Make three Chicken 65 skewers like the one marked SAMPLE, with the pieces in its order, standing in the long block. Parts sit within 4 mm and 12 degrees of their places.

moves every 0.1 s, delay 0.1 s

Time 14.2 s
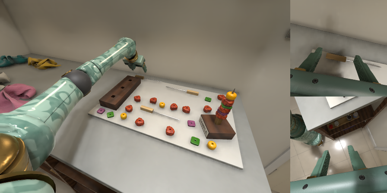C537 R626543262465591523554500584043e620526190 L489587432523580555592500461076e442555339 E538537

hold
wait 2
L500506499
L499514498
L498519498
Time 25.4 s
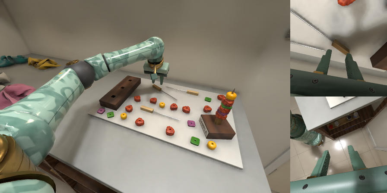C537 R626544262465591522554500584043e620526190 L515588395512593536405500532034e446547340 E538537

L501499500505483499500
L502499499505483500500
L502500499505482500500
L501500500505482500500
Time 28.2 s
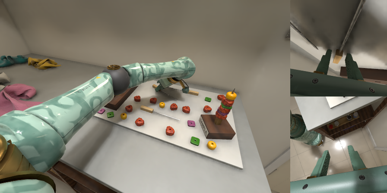C537 R626544262465591523554500584043e620526190 L518599396462579548422500437034e475550336 E538537

hold
L500499500500499500466
hold
hold
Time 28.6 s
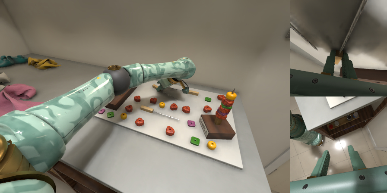C537 R626544262465591523554500584043e620526190 L518599396461579548422500437015e475550335 E538537

hold
L499499500500501500500
L499498499500503500500
L499497499501506500500
L498495500501510500500
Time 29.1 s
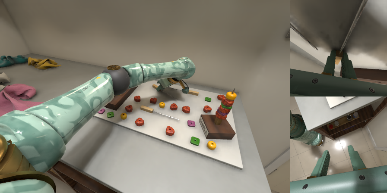C537 R626544262464591523554500584043e620526190 L518599396462579548421500439015e474550336 E538537

L498493500500513500500
L498492500500516500500e474494507
L497491500500518500500
L495491501499519500500
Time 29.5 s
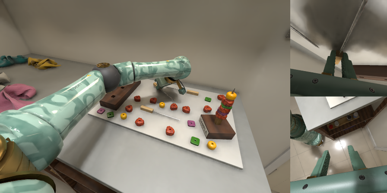C537 R626543262464591523554500584043e620526190 L517596396472578556411500455015e465548339 E538537

L495491501500519500500
L494492500500518500500
L494492500500519500500
L494491501500519500500
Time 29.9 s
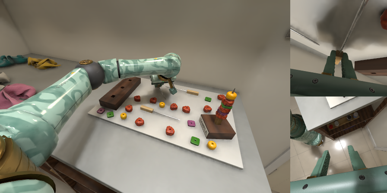C537 R626543261464591523554500584043e620526190 L515593396489579561402500482015e452547340 E538537

L493490501500518500500
L492490500498518500500
L492491500497518500500
L492491500495518501500
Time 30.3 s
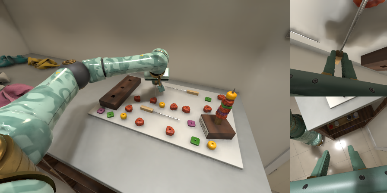C537 R626543261464591523554500584043e620526190 L512589397506579560401500511015e440547340 E538537

L491491499494518502500
L491490499493517502500
L491490499493517503500
L491490500494517503500
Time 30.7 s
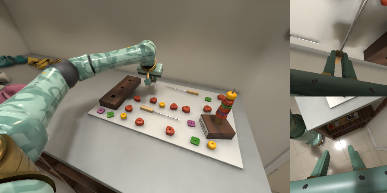C537 R626543261464591523554500584043e620526190 L509585397520585549407500537015e433546339 E538537

L491490500494518503500
L490490499494518504500
L490490499495517505500
L490491499495517505500
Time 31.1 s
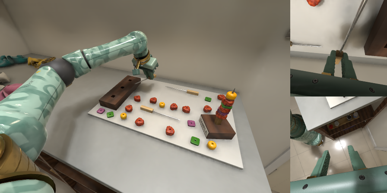C537 R626543261465591523554500584043e620526190 L505581397527590535420500561015e431544338 E538537

L490490499495518506500e506491501
L490490500496518506500
L491491500496517506500
L491492499496516506500
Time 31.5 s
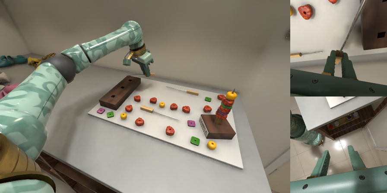C537 R626543262465591523554500584043e620526190 L501577397527594520440500580015e433541339 E538537

L491491499497517507500
L490491500498517507500
L492492500498516506500
L495495500499509504500
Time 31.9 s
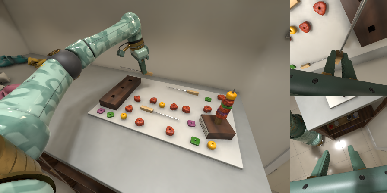C537 R626543262465591523554500584043e620526190 L497574397521597509463500593015e438539340 E538537

L498498500500503502500
hold
hold
L496497500499507503500
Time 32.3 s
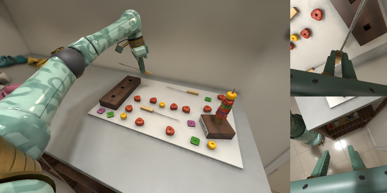C537 R626543261465591523554500584043e620526190 L495572397518598506471500596015e441538340 E538537

L493494500499514506500
L493493500499517507500
L492493501500517507500
L492494502500517508500
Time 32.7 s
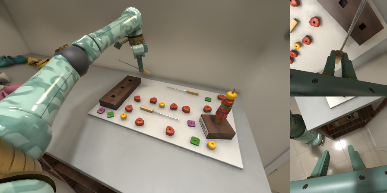C537 R626543262465591522554500584043e620526190 L493571397512599501488500599015e445536340 E538537

L493495501501518508500
L494496501501517508500
L494496502501517507500
L495496502502517507500
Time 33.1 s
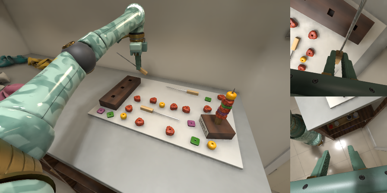C537 R626543262465591522554500584043e620526190 L490569398501600500515500599015e451533340 E538537

L495497503503517507500
L495497503503517507500
L495498502503517507500
L496499503504518507500
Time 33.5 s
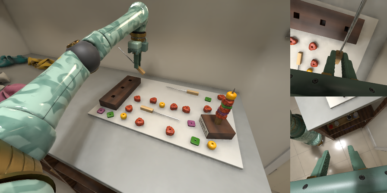C537 R626543262465591523554500584043e620526190 L488567399491600504540500592015e454533339 E538537

L496499503504517506500
L496499503505517506500
L496499504505517506500
L496500504505517505500
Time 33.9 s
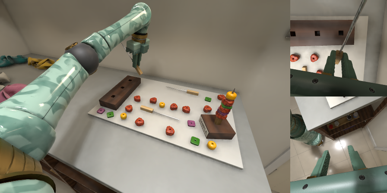C537 R626543261464591523554500584043e620526190 L486567401484598513563500578015e451535340 E538537

L497500504505517504500
L496500503506517504500
L496500503506517504500
L496501504506517504500
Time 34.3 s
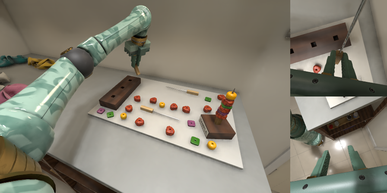C537 R626543261464591523554500584043e620526190 L485567402482595526581500558015e446538340 E538537

L497501504506517503500e483506499
L497501504507517503500
L496500504507517503500
L495501503507517502500
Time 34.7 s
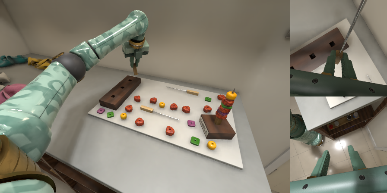C537 R626543262464591523554500584043e620526190 L484568405485591539594500535015e439542340 E538537

L495501504507518501500
L495501504507518500500
L495501503507517500500
L495501503508517500500
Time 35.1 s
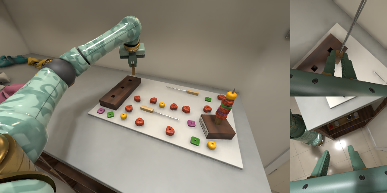C537 R626543262464591523554500584043e620526190 L482569406496586551600500509015e430546338 E538537

L494502503508517500500
L494502503507517499500
L494503503507518498500
L494504502508517498500
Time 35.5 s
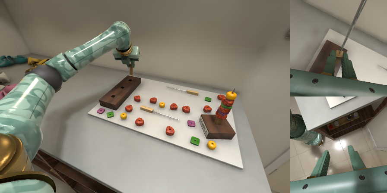C537 R626543262464591523554500584043e620526190 L480570408510580559598500483015e419549334 E538537

L494506502508515497500
L495510502510510496500
L495513502512504495500
L497511501510501495500
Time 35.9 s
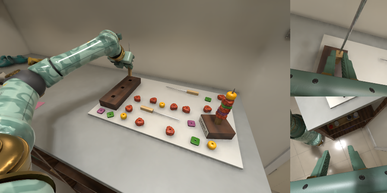C537 R626543262464591523554500584043e620526190 L477573409527571565593500462015e408551329 E538537

L499508499507500496500
hold
hold
L500500500500500500500
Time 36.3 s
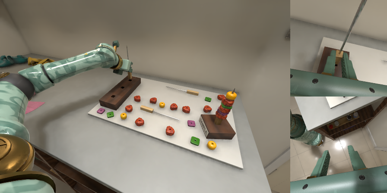C537 R626543262464591523554500584043e620526190 L477577409531562573592500461015e403551325 E538537

hold
L499500499
L499503498501501500500
L498506497
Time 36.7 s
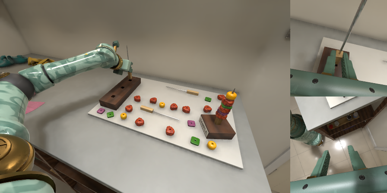C537 R626543262465591523554500584043e620526190 L477577409531562572592500461015e403551325 E538537

L498506499501500500500
L500504500
L501504500
L500504500
